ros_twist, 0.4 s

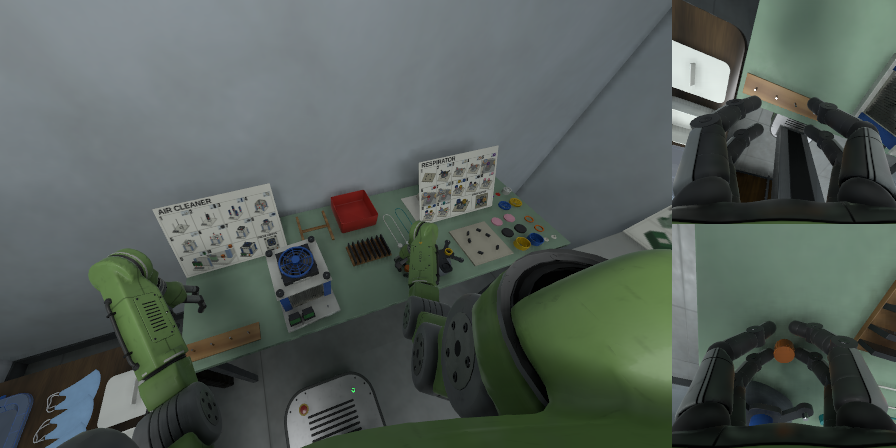R 445 -430 19, 0 0 -100, 94 35 0, 13, tips 18 -16 146, 18 13 146, -18 19 148, -18 -20 147. L 437 322 210, 0 0 -100, 37 -93 0, 51, tips 18 33 147, 18 -33 147, -18 -33 147, -18 33 146. Base. Head -17 52. Camera 105 -23 888, 59 -19 -79, -30 -95 0

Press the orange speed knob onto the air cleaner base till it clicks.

right_twist: {linear: {x: 0.000, y: 0.000, z: 0.077}, angular: {x: 0.00, y: 0.00, z: 0.00}}
right_gripper: {position: 0.018}
right_thumb: {thumb_x: 0.000, thumb_y: 0.000, thumb_z: 0.000}
right_index: {index_x: 0.000, index_y: 0.000, index_z: 0.000}
right_middle: {middle_x: 0.000, middle_y: 0.000, middle_z: 0.000}
right_ring: {ring_x: 0.000, ring_y: 0.003, ring_z: 0.000}
left_twist: {linear: {x: 0.000, y: 0.000, z: 0.000}, angular: {x: 0.00, y: 0.00, z: 0.00}}
left_gripper: {position: 0.051}
left_thumb: {thumb_x: 0.000, thumb_y: 0.000, thumb_z: 0.000}
left_index: {index_x: 0.000, index_y: 0.000, index_z: 0.000}
left_middle: {middle_x: 0.000, middle_y: 0.000, middle_z: 0.000}
left_ring: {ring_x: 0.000, ring_y: 0.000, ring_z: 0.000}
cmd_vel: {linear: {x: 0.000, y: 0.000}, angular: {z: 0.000}}
head: {pan: 0.00, tilt: 0.00}
